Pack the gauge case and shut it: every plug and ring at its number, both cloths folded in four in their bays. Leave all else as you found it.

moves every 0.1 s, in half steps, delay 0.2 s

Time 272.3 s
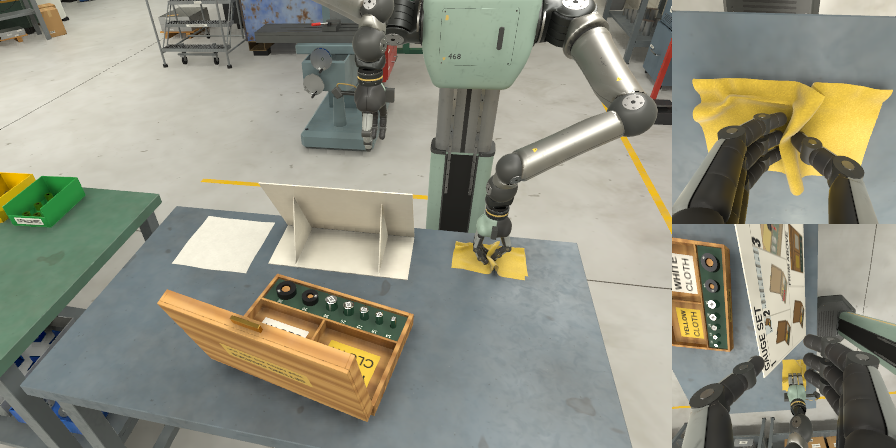C537 R512633512499600500524500597044t500468645i523531647m500530647r477531647e469544570 L595725499499600500596501472006t500516644i523494646m500493646r477495647e661619497

L505504504m500504500
Lt500499500i500501500m500501500
Lt500496498i500502499m500503498r500503499
Lt500492497i500503498m500505497r500504498
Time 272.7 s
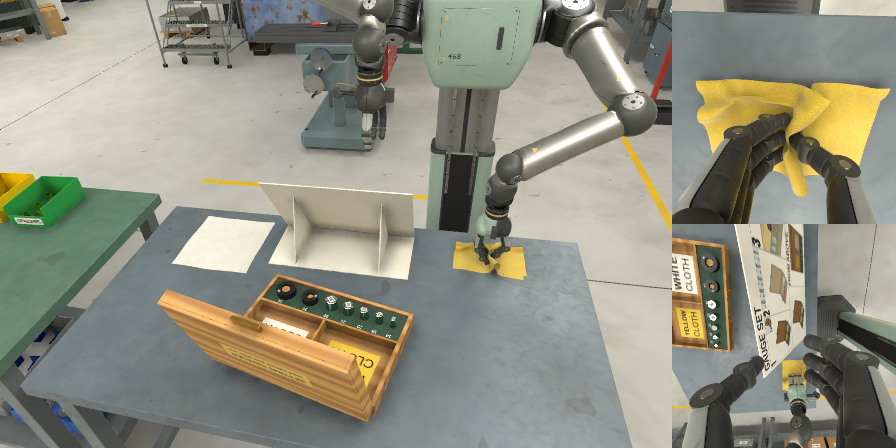C537 R512633512499600500524500597044t500468645i523531647m500530647r477531647e469544570 L595725499498600500596502472000t500514645i523499646m500496647r477500647e661619497

Lt500491497i500504498m500506498r500504498
hold
L502502504
hold
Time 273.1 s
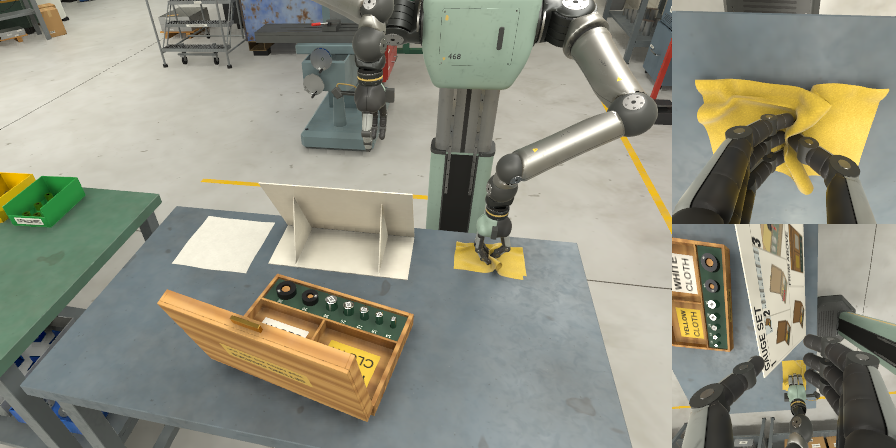C537 R512633512499600500524500597044t500468645i523531647m500530647r477531647e469544570 L595725499498600500596502472000t500513644i523502645m500495647r477504645e661619497

L503502502
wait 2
L503494502
L505486504
L503474502500500497500
